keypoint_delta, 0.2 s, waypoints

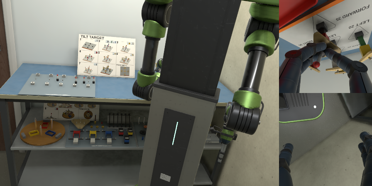R 529 751 1015, 7 98 19, 35 -21 91, 126, tips 0 -75 146, 12 74 147, -12 74 147. L 225 560 1543, 10 81 58, -92 -15 37, 0, tips 0 7 143, 12 -7 145, -12 -14 147. Base. Camera 1509, 5 42 91, 99 -12 0

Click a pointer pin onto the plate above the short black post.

R499500499503502502502499502i500500500m500500500 L500504500503501498495500502t500492497i500504498m500510496
